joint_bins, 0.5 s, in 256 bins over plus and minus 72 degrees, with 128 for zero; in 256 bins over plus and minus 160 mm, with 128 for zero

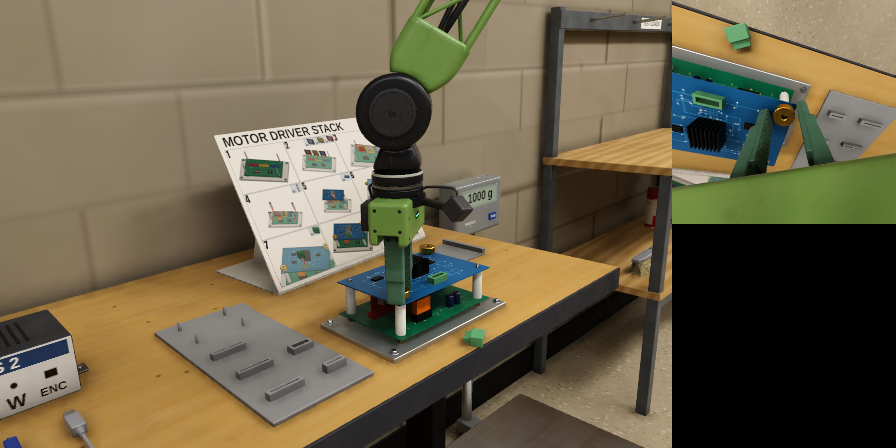R joints -14 47 100 0 33 9, 862 197 872, 0 0 -100, -9 100 0, 32. Torso joints 662. Base. Camera 649 840 1157, 41 -88 -26, -91 -41 -5

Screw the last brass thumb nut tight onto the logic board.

128 128 128 128 128 50 79 128 128 128 128
